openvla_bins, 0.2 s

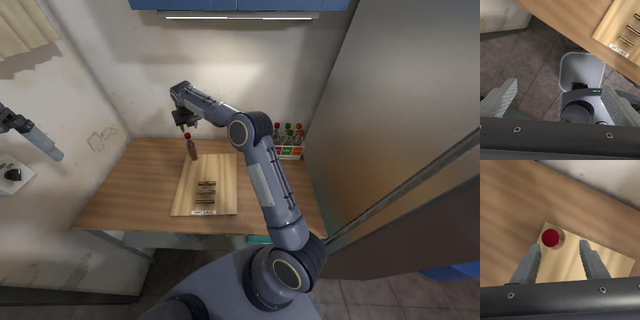R -242 -155 762, -20 34 92, 87 -36 33, 50. L -425 7 305, 0 67 74, 91 -31 28, 110. Base. Head -25 48. Camera 706, 0 -67 -75

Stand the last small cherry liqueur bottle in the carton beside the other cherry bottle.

116 138 145 129 126 126 122 128 128 128 128 128 128 255 128 128 128 128 128
